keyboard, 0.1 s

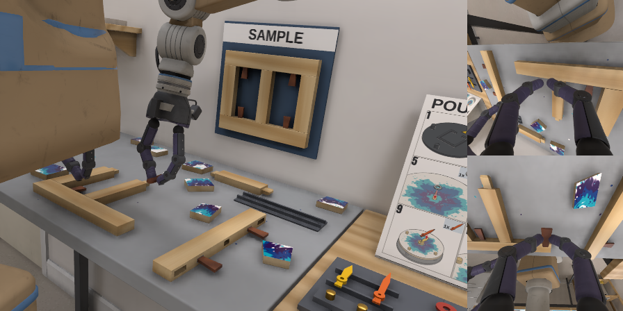R -116 228 613, -11 98 -17, 83 0 -56, 7, tips 0 -10 145, 0 13 146. L -244 230 601, 35 91 -24, -75 42 51, 4, tips 0 11 146, 0 -10 146. Base. Camera 1125, 3 28 96, 99 -10 0

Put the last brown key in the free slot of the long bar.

R> a15 f4 s2 x7
